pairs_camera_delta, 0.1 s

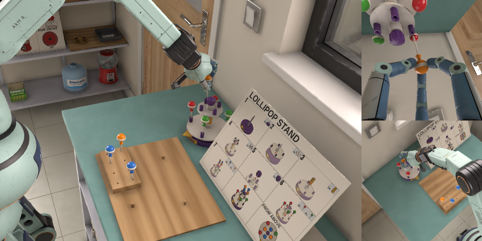R 89 -142 1317, 37 23 90, -16 -94 31, 21, tips 0 -20 146, 16 9 145, -15 8 145. Base. Camera 911, 6 -79 -61

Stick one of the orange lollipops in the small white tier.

position x=+0 y=+1 z=+3 rotation rx=-0.8 ry=-0.8 rz=+0.9 grip=-14 thumb thumb_x=+0 thumb_y=+16 thumb_z=-7 index index_x=-18 index_y=-13 index_z=-11 middle middle_x=+17 middle_y=-11 middle_z=-10 | base forward=+0 left=+0 turn_left=+0.0
